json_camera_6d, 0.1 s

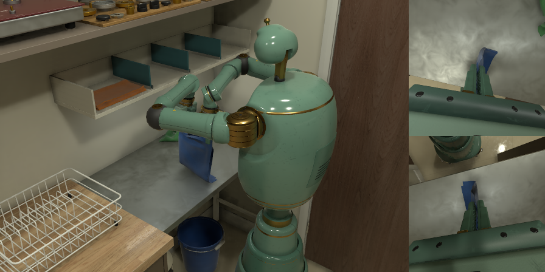R 20 19 1726, -4 91 41, -61 30 -73, 5. L -99 -37 1799, -16 86 49, 61 -30 73, 4. Base. Camera 1919, -1 -88 -48
{"right": {"position": [0.020, 0.019, 1.726], "rotation": [0.789, 0.285, -0.545, -0.613, 0.301, -0.730], "gripper": 0.005}, "left": {"position": [-0.099, -0.037, 1.799], "rotation": [-0.777, -0.413, 0.475, 0.609, -0.305, 0.732], "gripper": 0.004}, "base": [0.000, 0.000, 0.000]}

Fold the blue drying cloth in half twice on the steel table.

{"right": {"position": [0.027, 0.015, 1.720], "rotation": [0.788, 0.285, -0.546, -0.614, 0.300, -0.730], "gripper": 0.004}, "left": {"position": [-0.092, -0.041, 1.792], "rotation": [-0.777, -0.413, 0.476, 0.610, -0.303, 0.732], "gripper": 0.001}, "base": [0.000, 0.000, 0.000]}
